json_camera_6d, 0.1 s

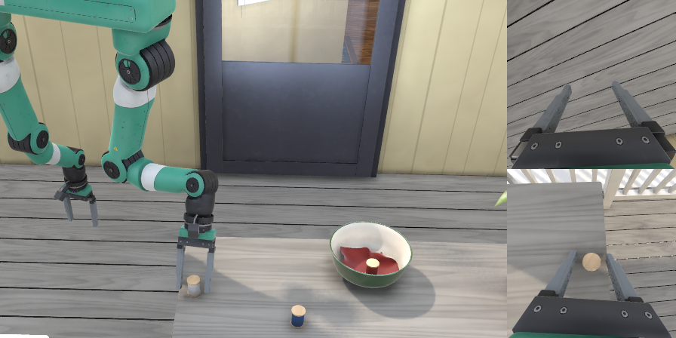R -142 274 1407, -9 99 13, -99 -11 12, 56. L -559 167 1956, -2 83 56, -95 -19 24, 80. Base. Camera 1644, 2 -83 -56
{"right": {"position": [-0.142, 0.274, 1.407], "rotation": [-0.131, 0.121, -0.984, -0.987, -0.106, 0.119], "gripper": 0.056}, "left": {"position": [-0.559, 0.167, 1.956], "rotation": [-0.303, 0.524, -0.796, -0.953, -0.187, 0.240], "gripper": 0.080}, "base": [0.000, 0.000, 0.000]}

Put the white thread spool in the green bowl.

{"right": {"position": [-0.142, 0.279, 1.412], "rotation": [-0.131, 0.122, -0.984, -0.987, -0.104, 0.118], "gripper": 0.056}, "left": {"position": [-0.559, 0.168, 1.956], "rotation": [-0.303, 0.524, -0.796, -0.953, -0.187, 0.240], "gripper": 0.080}, "base": [0.000, 0.000, 0.000]}
